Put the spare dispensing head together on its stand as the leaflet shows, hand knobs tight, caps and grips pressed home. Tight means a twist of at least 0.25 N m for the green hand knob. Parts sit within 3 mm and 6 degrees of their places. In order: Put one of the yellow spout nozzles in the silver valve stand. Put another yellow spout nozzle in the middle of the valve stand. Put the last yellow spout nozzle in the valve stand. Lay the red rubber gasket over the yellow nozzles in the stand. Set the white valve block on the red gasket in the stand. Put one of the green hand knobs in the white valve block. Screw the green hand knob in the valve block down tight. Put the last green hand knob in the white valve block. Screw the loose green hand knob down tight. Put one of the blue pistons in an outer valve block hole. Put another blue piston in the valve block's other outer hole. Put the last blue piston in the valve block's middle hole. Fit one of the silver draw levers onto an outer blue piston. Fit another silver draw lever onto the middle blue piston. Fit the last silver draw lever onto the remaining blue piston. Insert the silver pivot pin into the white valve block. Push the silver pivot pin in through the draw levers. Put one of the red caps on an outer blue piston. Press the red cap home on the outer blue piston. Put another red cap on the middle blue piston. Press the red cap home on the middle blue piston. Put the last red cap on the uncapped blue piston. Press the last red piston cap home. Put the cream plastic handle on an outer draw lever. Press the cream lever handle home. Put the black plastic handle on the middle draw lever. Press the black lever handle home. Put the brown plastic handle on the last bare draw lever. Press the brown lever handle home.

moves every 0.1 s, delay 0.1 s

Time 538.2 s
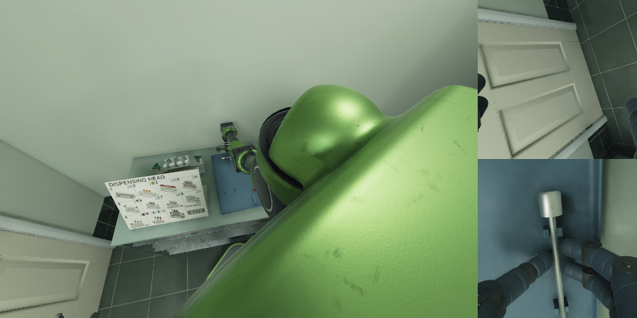C555 R484724412496599516479484596010t500486645i512513647m488513647e505633343 L356703209435571527565571472126t500575645i512426647m488426647e467657195 E448555

Rt500499500
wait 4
R500499498
Rt500499501
hold
hold
Rt500501500i500497499m500497499
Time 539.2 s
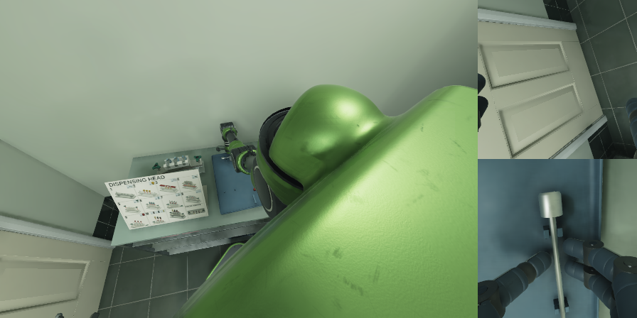C555 R484724411496599515479484596011t500486646i512514647m488514647e505634343 L356703209435571527565571472126t500575645i512426647m488426647e467657195 E448555

Rt500505498i500494498m500494498
R501500498t500509496i500492497m500492497
Rt500513494i500489496m500489496
Rt500512495i500490496m500490496
hold
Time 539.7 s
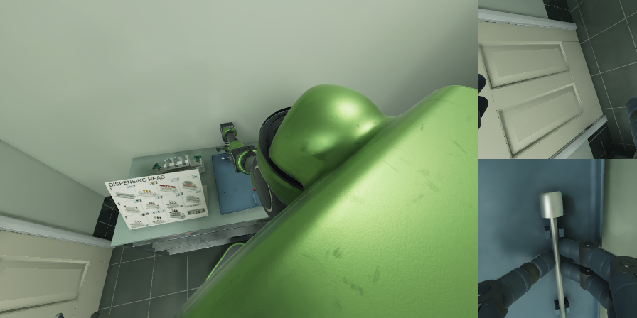C555 R484725411496599515479484596001t500490644i512509645m488509645e505634343 L356703209435571527565571472126t500575645i512426647m488426647e467657195 E448555

hold
hold
R500497499
R499496499
R499495499501500500500
